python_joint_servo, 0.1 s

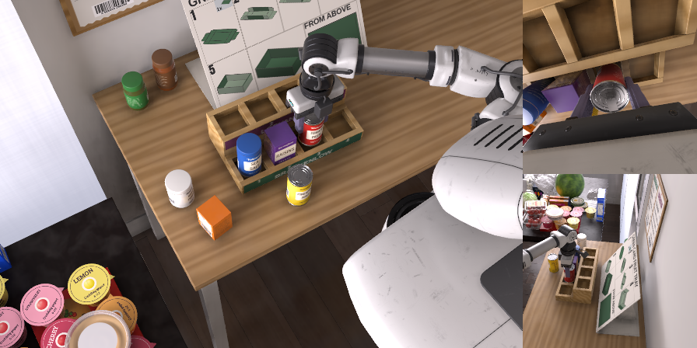R joints 75 101 -84 123 -78 89 55, 629 -87 917, 0 0 -100, -12 -99 0, 52. Torso joints 586. Base. Camera 71 437 2067, 39 -27 -88, -57 -82 0
arm.servo_j([1.314, 1.760, -1.464, 2.146, -1.354, 1.557, 0.963])
arm.gripper.move(0.052)
torso.move(0.586)
base.move(0.000, 0.000, 0.000)

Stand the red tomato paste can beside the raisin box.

arm.servo_j([1.315, 1.754, -1.475, 2.150, -1.364, 1.550, 0.965])
arm.gripper.move(0.047)
